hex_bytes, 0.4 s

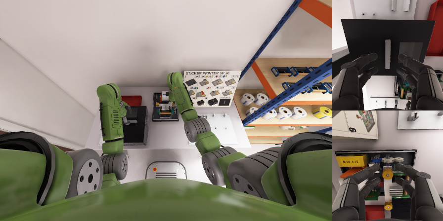R 51 710 467, 0 100 0, 2 0 -100, 35, tips 18 -26 147, 18 25 146, -18 26 147, -18 -26 147. L -253 640 313, 0 100 0, 0 0 100, 46, tips 18 31 147, 18 -31 146, -18 -31 147, -18 31 146. Base. Head 0 60. Camera 821, 0 87 50, 100 0 0

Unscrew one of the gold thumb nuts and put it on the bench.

84F800803800800800B65800800800800800800800800800800800800800800800800800800A17800800800800800800800800800800800800800800800800800
